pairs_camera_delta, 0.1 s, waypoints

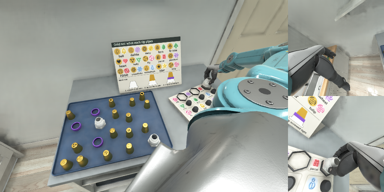R 401 -97 806, 0 70 72, -10 -71 69, 32, tips 15 22 124, 21 69 125, 4 69 125. L -506 -36 4, 0 70 72, 79 44 -43, 96, tips 15 12 123, 21 -106 124, 4 -106 125. Base. Head -52 46. Camera 1405, 0 -69 -72

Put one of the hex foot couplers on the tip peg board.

R: position x=+2 y=+3 z=+3 grip=-15 thumb thumb_x=+1 thumb_y=+16 thumb_z=-4 index index_x=-1 index_y=-12 index_z=-3 middle middle_x=+0 middle_y=-5 middle_z=-2 | L: position x=+0 y=+0 z=+0 rotation rx=+0.1 ry=-0.1 rz=+0.0 | base forward=+0 left=+0 turn_left=+0.0
